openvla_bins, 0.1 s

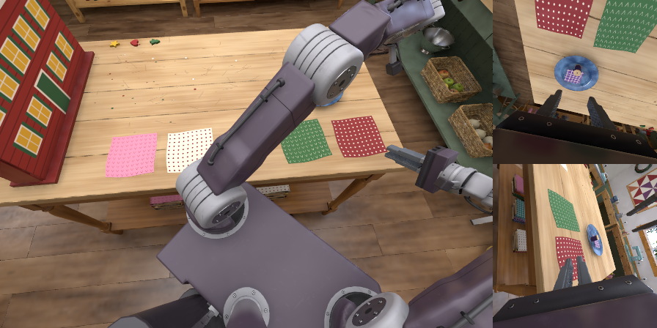R 438 -37 693, -47 -43 77, -9 -85 -52, 12. L 294 -307 681, -8 -10 99, -99 12 -6, 60. Camera 698, 0 -44 -90

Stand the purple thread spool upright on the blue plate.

done
